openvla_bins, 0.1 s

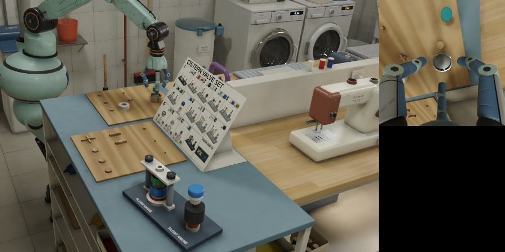R -150 -178 2019, -7 88 48, 94 22 -27, 70, tips 0 -43 147, 37 21 147, -37 22 146. Base. Camera 902, 6 -87 -48

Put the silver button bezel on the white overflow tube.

128 129 128 128 128 128 127 128 128 128 128 128 128 128 128 128 128 128 128
